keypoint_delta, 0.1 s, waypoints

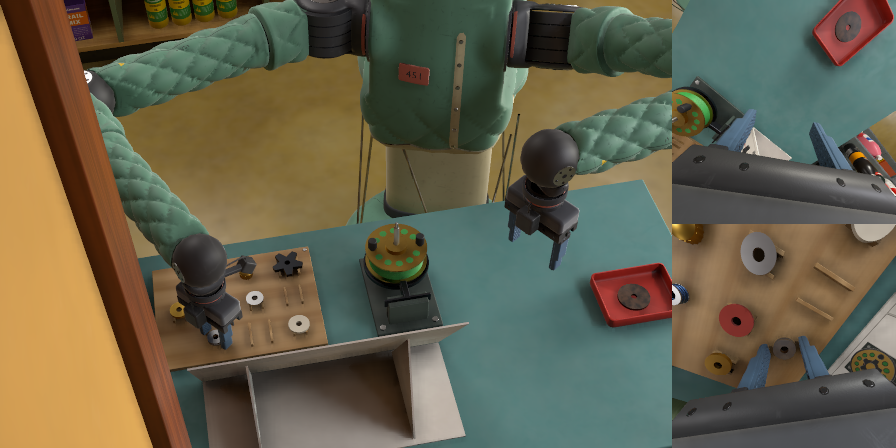R -269 1494 1057, 0 100 0, 78 0 -63, 41. L 281 1311 1089, 0 100 0, 68 0 -73, 75. Camera 1514, -3 75 66, 100 4 0

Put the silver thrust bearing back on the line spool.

R501500500502500496495500504 L501501500499500500499500500
